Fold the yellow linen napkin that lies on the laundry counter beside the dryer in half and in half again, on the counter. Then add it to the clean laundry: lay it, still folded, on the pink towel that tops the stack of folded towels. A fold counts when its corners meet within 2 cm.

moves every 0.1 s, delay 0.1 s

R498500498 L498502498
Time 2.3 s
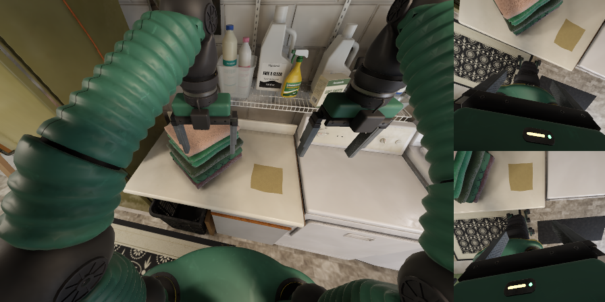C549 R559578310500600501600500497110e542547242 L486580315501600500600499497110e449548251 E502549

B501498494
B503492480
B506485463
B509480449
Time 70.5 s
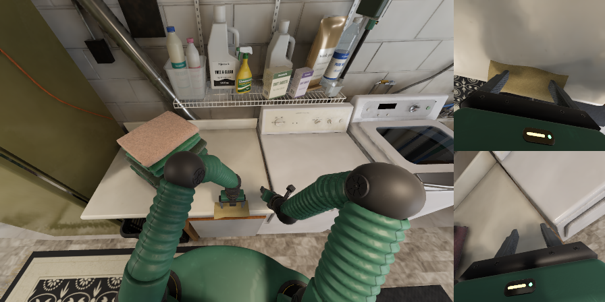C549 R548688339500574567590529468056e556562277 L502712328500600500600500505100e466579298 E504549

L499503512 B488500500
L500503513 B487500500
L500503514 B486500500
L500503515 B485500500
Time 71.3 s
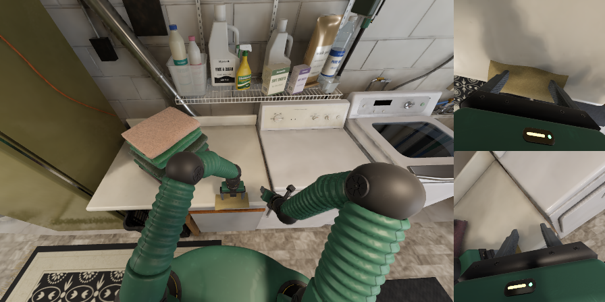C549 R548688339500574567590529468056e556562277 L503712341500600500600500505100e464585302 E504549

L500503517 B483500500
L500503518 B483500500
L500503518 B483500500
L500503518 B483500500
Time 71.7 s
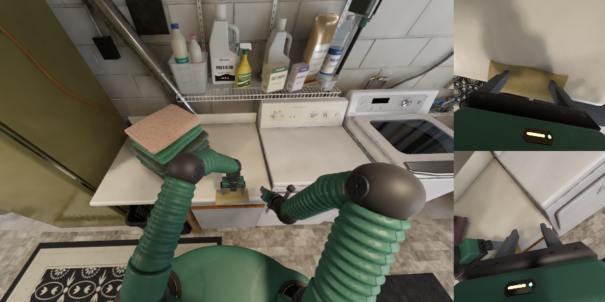C549 R549688339500574567590529468056e556562277 L503712348500600500600500505100e464589305 E504549

L500503518 B483500500
L500503517 B484500500
L500503517 B484500500
L500503517 B484500500
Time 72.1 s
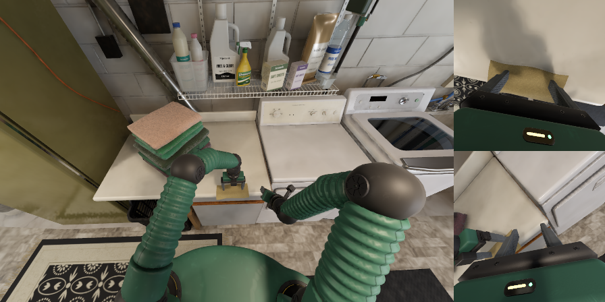C549 R548688339500574567590529468056e556562277 L504712356500600500600500505100e464594307 E504549

L499503516 B484500500
L499503515 B485500500
L499503515 B486500500
L499503514 B487500499
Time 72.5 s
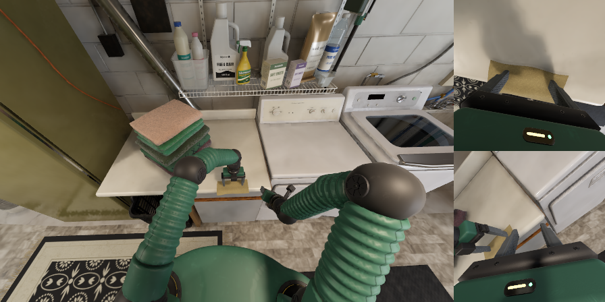C549 R548688339500574567590529468056e556562278 L504712362500600500600500505100e464599309 E504549

L499503513 B487500499
L500503512 B488500500
L500503510 B489500500
L499503509 B491500500
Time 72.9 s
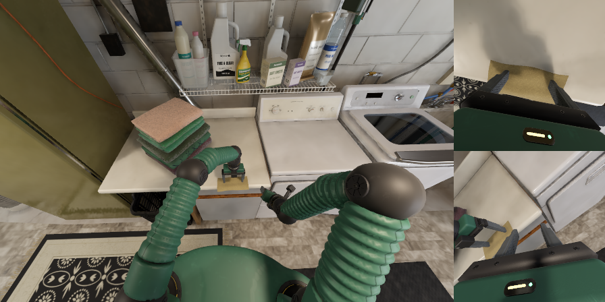C549 R548688339500574567590529468056e556562277 L504712368500600500600500505100e465603311 E504549

L499503508 B492500500
L499503508 B492500500
L499503506 B493500500
L499503504 B495500500
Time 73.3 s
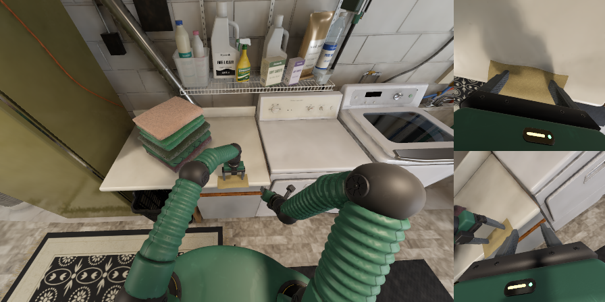C549 R548688339500574567590529468056e556562277 L505711371500600500600500505100e465607312 E504549

L498503503 B496500500
hold
L498503500 B499500500
hold
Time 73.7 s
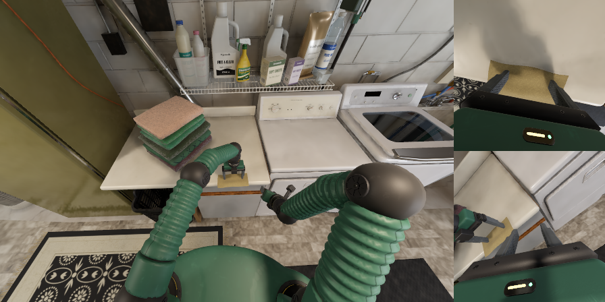C549 R548688339500574567590529468056e556562277 L505712372500600500600500505100e465609312 E504549

hold
hold
R498501500 L498501498
hold
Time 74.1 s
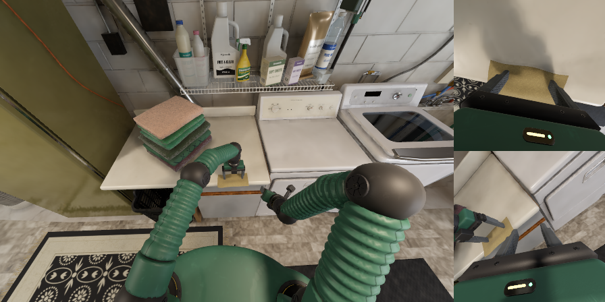C549 R548688339500574567590529468056e556562277 L505711372500600500600500505100e465608312 E504549

hold
R497500500
hold
hold
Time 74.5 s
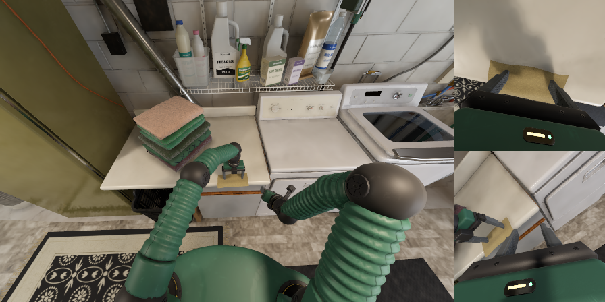C549 R548688339500574567590529468056e556562277 L505711372500600500600500505100e465608311 E504549

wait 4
R491504505503504506494
R483507510506507512500
R475511514508509516500
R470514516508509516500
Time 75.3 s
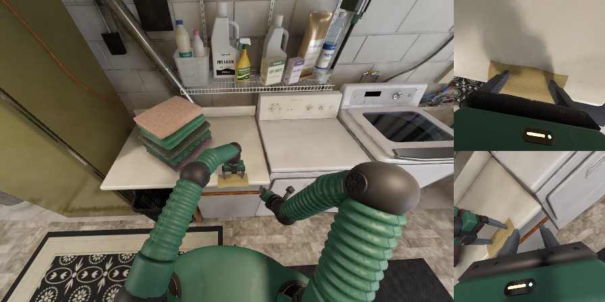C549 R545690341497571571584540464050e560568283 L505711372500600500600500505100e465608311 E504549

R467515514508509516500
R465515511509509516500
R463515507509509516500
R463516504508509516500
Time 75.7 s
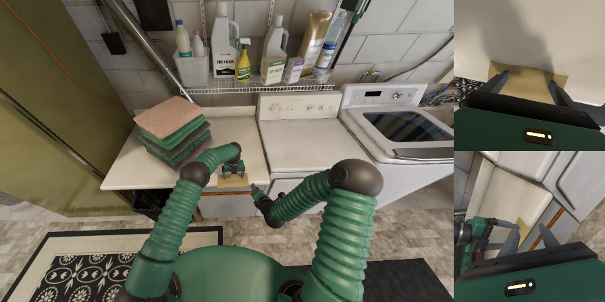C549 R532696346492561579567562459050e563585296 L505711372500600500600500505100e465608311 E504549

R463516501508509516500
R463516499509508516500
R463515498509509515500
R463515498509509515500
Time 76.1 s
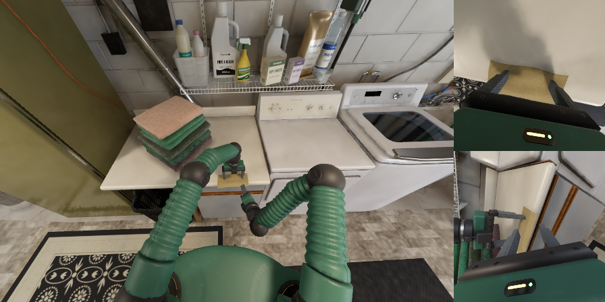C549 R517703347490549586545580460050e560608306 L505711372500600500600500505100e465608311 E504549

R466515499508509516500
R469514500508508516500
R474512500508508515500
R480510500508508515500
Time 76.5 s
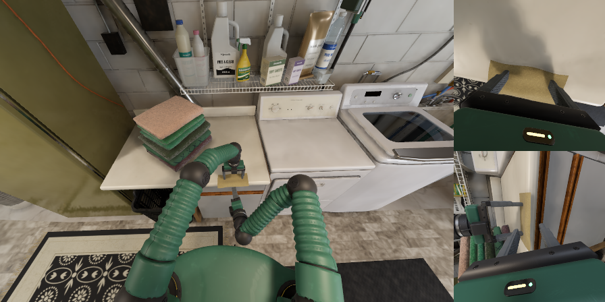C549 R504708346492538592521591465050e553630309 L505711372500600500600500505100e466608311 E504549

R484507501507507513500
R488505502506505510500
R493503501503503505500
R497502500
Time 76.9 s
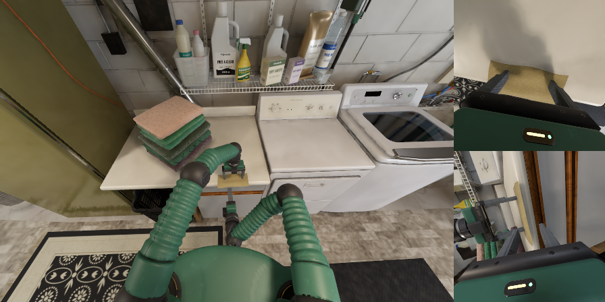C549 R499711347495528596502596472050e549640308 L505711372500600500600500505100e466608311 E504549

hold
hold
hold
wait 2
R498500510502500500494
